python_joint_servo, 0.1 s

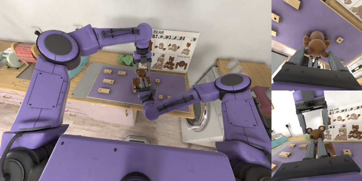R joints 92 22 52 124 -57 113 84, 491 -3 139, 97 25 0, 25 -97 1, 13. L joints 115 6 59 66 -18 -97 -88, 549 11 174, -13 -4 -99, 26 -97 1, 76. Torso joints 784. Base. Head 6 58. Camera 118 7 613, 53 5 -85, 10 -99 0
right.servo_j([1.609, 0.384, 0.915, 2.168, -0.992, 1.972, 1.459])
right.gripper.move(0.013)
left.servo_j([2.011, 0.103, 1.025, 1.145, -0.316, -1.690, -1.544])
left.gripper.move(0.076)
torso.move(0.784)
base.move(0.000, 0.000, 0.000)
head.move(0.101, 1.014)

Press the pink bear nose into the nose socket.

right.servo_j([1.609, 0.385, 0.920, 2.153, -0.977, 1.948, 1.473])
right.gripper.move(0.000)
left.servo_j([2.010, 0.102, 1.025, 1.142, -0.314, -1.690, -1.545])
left.gripper.move(0.066)
head.move(0.100, 1.013)
